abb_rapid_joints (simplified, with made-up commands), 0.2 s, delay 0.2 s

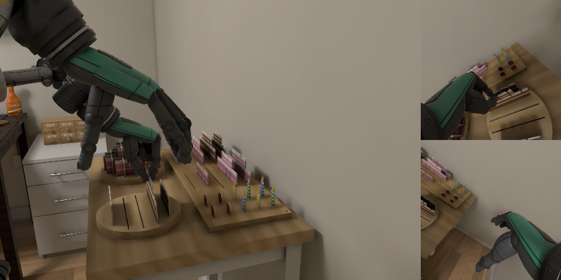R joints 67 64 -19 133 72 -107 49, 432 -244 214, 0 0 -100, 100 0 0, 96, tips 15 -12 123, 21 106 124, 4 106 125, -13 107 122, -28 104 102. L joints 106 34 -94 125 49 -92 97, 481 31 76, 11 0 -99, -99 -12 -11, 0, tips 15 -40 124, 17 -52 125, 7 -45 64, -10 -42 57, -22 -41 52. Torso joints 181. Base. Camera 399 -671 355, 29 92 -28, 95 -30 -1
T_ROB_R: MoveAbsJ [66.9,63.8,-19.3,133.1,71.8,-107.1,48.8], v10, fine, tool0;
T_ROB_R: g_MoveTo 96.0;
T_ROB_R: Set_thumb [14.9,-11.9,123.1];
T_ROB_R: Set_index [21.1,105.6,124.2];
T_ROB_R: Set_middle [3.9,106.2,125.3];
T_ROB_R: Set_ring [-12.6,106.7,121.6];
T_ROB_R: Set_little [-28.2,104.3,102.2];
T_ROB_L: MoveAbsJ [106.2,34.4,-93.6,124.6,49.3,-91.9,97.5], v10, fine, tool0;
T_ROB_L: g_MoveTo 0.0;
T_ROB_L: Set_thumb [15.0,-39.9,124.2];
T_ROB_L: Set_index [16.7,-52.5,125.5];
T_ROB_L: Set_middle [6.6,-44.5,64.2];
T_ROB_L: Set_ring [-9.8,-41.6,57.5];
T_ROB_L: Set_little [-21.7,-41.0,52.1];
Set_torso [180.5];
Set_base [0.0,0.0,0.0];

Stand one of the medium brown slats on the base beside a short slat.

T_ROB_R: MoveAbsJ [66.9,63.8,-19.3,133.0,71.8,-107.1,48.8], v10, fine, tool0;
T_ROB_L: MoveAbsJ [105.0,36.0,-93.9,125.5,48.0,-90.2,98.1], v40, fine, tool0;
T_ROB_L: Set_thumb [15.5,-43.5,122.7];
T_ROB_L: Set_index [17.2,-49.0,124.0];
T_ROB_L: Set_middle [6.6,-44.6,64.2];
T_ROB_L: Set_ring [-9.8,-42.6,57.5];
T_ROB_L: Set_little [-21.5,-41.0,52.1];
Set_base [0.0,-0.1,0.0];
